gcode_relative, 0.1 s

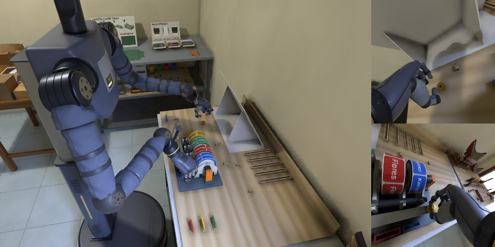R 398 -118 76, 0 0 -100, 87 -50 0, 8, tips 5 31 124, 21 62 125, 7 45 70, -10 41 62, -21 40 56. L 515 314 68, 0 0 -100, -94 -34 0, 16, tips 17 -25 106, 17 -68 107, 6 -44 74, -10 -41 66, -21 -39 59. Base. Camera 358 -786 891, 4 78 -62, 100 -5 -1

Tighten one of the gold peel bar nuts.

T1 G91 G1 X0.0 Y0.0 Z0.0 A0.0 B0.0 C0.0 S0.0
T1 M100 (thumb) 0.3 1.0 0.0
T2 G91 G1 X0.0 Y0.0 Z0.0 A0.0 B0.0 C0.0 S15.8
